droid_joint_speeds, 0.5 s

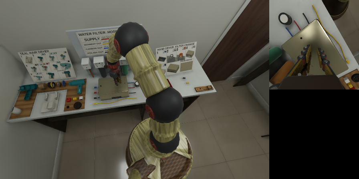R joints 2 20 35 89 -1 36 145, 595 -18 158, -1 -1 -100, -56 83 0, 20. Torso joints 411. Head -32 59. Camera 38 156 987, 44 -27 -86, -52 -85 0

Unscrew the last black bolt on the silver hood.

[-0.34, 0.30, -0.14, -0.36, -0.01, 0.19, 0.67, 0.85, 0.000, 0.00, 0.00]
